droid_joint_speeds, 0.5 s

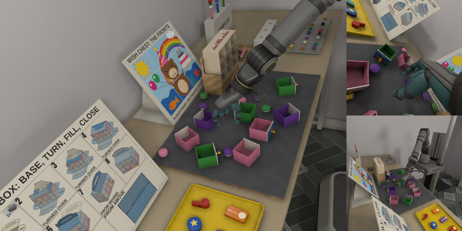R joints -27 37 5 93 -35 16 41, 537 275 77, 0 0 -100, 94 33 0, 28, tips 13 11 105, 13 67 105, 5 36 62. Torso joints 530. Base. Camera 311 948 677, 41 -68 -61, -91 -38 -19

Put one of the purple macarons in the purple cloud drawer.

[0.62, 0.20, 0.76, -0.11, 0.06, 0.07, -0.92, 0.65, 0.000, 0.000, 0.000, 0.000, 0.000, 0.000, 0.000, 0.000, 0.000, 0.000, 0.000, 0.000, 0.000]
